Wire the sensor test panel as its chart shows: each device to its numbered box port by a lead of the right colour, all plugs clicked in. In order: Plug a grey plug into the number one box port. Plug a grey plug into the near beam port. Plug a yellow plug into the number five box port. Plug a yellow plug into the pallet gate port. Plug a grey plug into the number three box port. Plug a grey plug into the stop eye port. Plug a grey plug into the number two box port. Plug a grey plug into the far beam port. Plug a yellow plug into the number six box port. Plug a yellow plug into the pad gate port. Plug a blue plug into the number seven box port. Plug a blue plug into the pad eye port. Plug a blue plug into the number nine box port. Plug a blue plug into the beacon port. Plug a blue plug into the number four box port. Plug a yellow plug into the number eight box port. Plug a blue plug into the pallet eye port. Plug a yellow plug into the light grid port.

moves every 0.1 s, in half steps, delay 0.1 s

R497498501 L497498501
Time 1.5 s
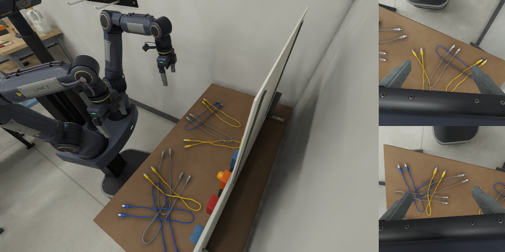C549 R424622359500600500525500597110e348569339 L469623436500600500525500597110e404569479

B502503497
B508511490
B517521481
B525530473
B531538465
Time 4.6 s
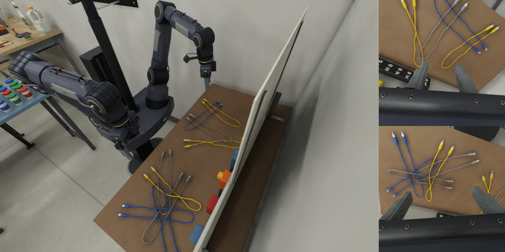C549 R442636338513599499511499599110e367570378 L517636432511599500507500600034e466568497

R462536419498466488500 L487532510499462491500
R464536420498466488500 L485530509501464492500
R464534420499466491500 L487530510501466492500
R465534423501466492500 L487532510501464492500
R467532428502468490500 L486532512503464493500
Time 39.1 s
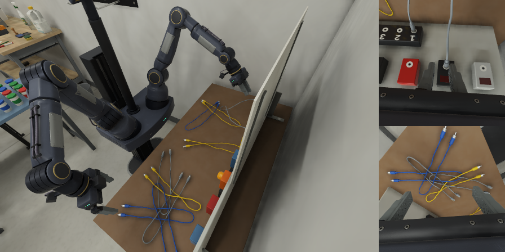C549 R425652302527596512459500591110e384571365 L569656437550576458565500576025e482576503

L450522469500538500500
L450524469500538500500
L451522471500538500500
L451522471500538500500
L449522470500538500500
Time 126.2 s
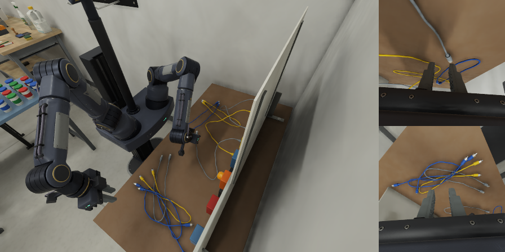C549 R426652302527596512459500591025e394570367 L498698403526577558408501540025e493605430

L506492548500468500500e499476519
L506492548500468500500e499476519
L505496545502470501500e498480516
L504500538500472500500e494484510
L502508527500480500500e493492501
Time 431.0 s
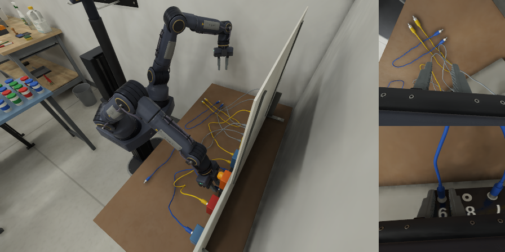C549 R521695323537590478550501586025e445593365 L545652497501596471600500504034e479572479

R472476515
R454460527
R438450535500502500500
R426448538500508500500
R422456537499516497500
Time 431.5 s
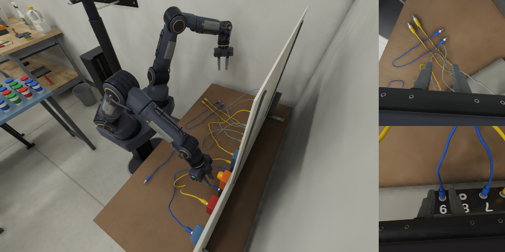C549 R508685331537590477552501585025e434580372 L545652497501596471600500504034e479572479

R429476525497526497500
R441498512497532497500
R448510506497536497500
R449510503497536497500
R446510504496538498500
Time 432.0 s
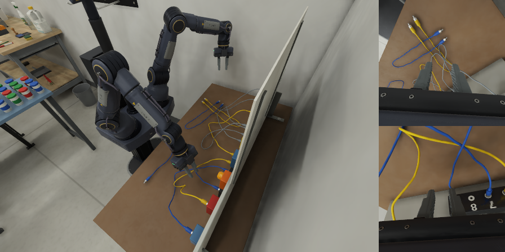C549 R493683335532588466572500569025e431575388 L545652497501596471600500504034e479572478

R446510504496536498500
R448510505494536498500
R449510503494536498500
R448512505494536498500
R446512504496536498500
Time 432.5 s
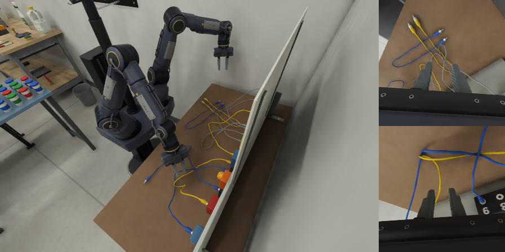C549 R479686336520586453592500540025e436578406 L545652497501596471600500504034e479572478

R446510504496536498500
R446510504494536500500
R446510506494536500500
R446510506494536500500
R446510506496536500500
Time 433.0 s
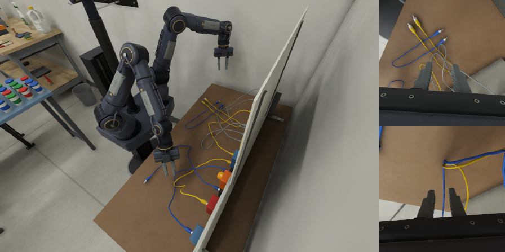C549 R464689337502583444600500503025e442585421 L545652497501596471600500504034e479572478

R446512506496536500500
R446512506496536500500
R445512507496536500500
R447510508496536500500
R445510507495536502500
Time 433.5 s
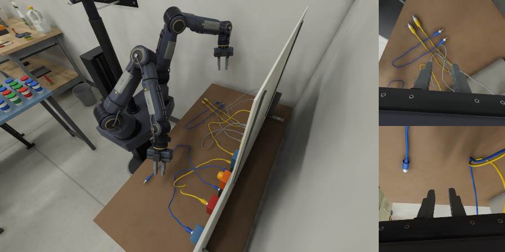C549 R450693340482580443595500469025e447594430 L545652497501596471600500504034e479572478

R445510507495536502500
R447512508495536502500
R447514508497534503500
R454514507497528501500
R467520506499520502500
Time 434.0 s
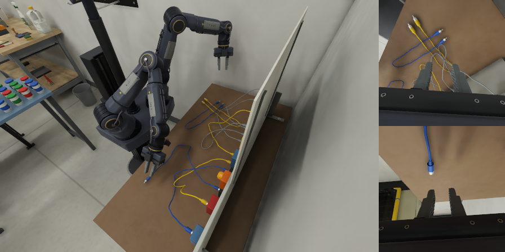C549 R436696342463577449580500441025e452603433 L545653497501596471600500504034e479572478

R481524503499512502500
R491516501
hold
R498500499
hold
R498502499
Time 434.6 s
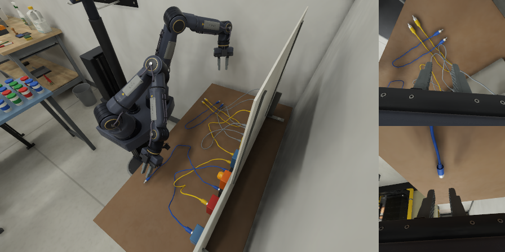C549 R434700342459577451577500436025e455606433 L545652497501596471600500504034e479572478

R498518499
R498534499
R498542499
R498540499
R497532501
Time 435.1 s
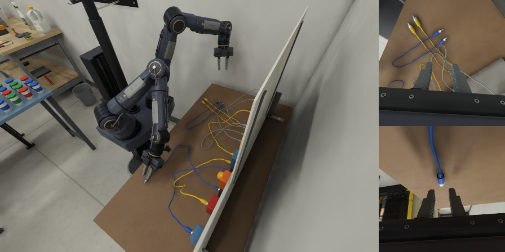C549 R434707342459577451577500436025e459612430 L545653497501596471600500504034e479572478

R497522501
R498514499
hold
hold
R498500499500500500475
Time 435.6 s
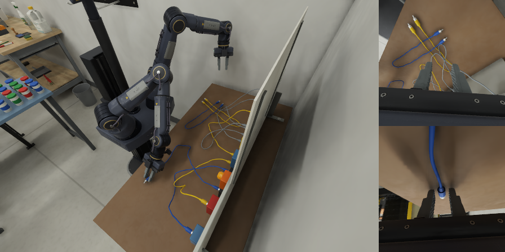C549 R434712342459577451577500436025e461614429 L545653497501596471600500504034e479572478

hold
hold
hold
hold
hold
